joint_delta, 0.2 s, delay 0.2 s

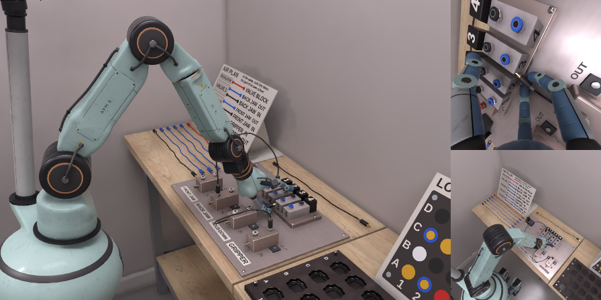R joints 21 24 123 -40 -9 -143, 477 -177 20, 50 -13 -86, -83 23 -51, 61, tips 0 -86 146, 13 5 149, -14 5 149. Torso joints 255. Camera -279 -1015 755, 53 73 -44, 81 -59 -2

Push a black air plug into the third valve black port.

R499495502515501485501i500500501m499500501
